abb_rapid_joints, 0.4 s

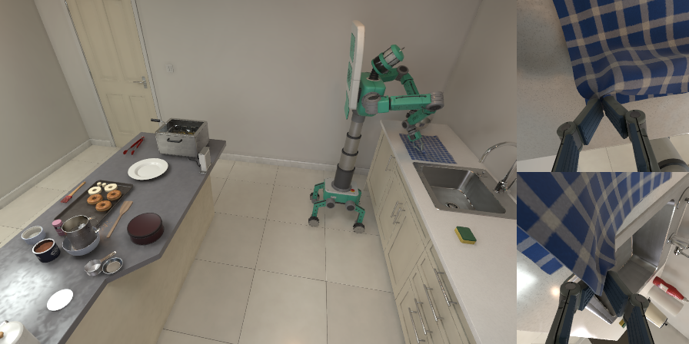R joints 105 7 40 115 -118 -82 62, 469 -211 84, 49 -52 -70, 59 -39 70, 3. L joints 101 29 56 105 -88 -60 73, 475 174 88, 1 0 -100, 0 -100 0, 3. Torso joints 486. Base. Camera -424 -2171 1107, -15 80 -58, 98 19 1
T_ROB_R: MoveAbsJ [104.8,7.4,39.7,114.8,-117.8,-82.4,62.0], vmax, fine, tool0;
T_ROB_R: g_MoveTo 2.9;
T_ROB_L: MoveAbsJ [101.3,28.9,55.9,104.9,-88.1,-59.7,72.9], vmax, fine, tool0;
T_ROB_L: g_MoveTo 2.7;
Set_torso [485.7];
Set_base [0.0,0.0,0.0];

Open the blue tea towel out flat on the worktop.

T_ROB_R: MoveAbsJ [104.1,7.2,39.6,115.4,-118.4,-82.7,64.0], vmax, fine, tool0;
T_ROB_R: g_MoveTo 0.0;
T_ROB_L: MoveAbsJ [100.8,28.9,55.5,105.2,-87.9,-59.4,73.0], vmax, fine, tool0;
T_ROB_L: g_MoveTo 0.0;
Set_base [0.0,0.2,0.0];
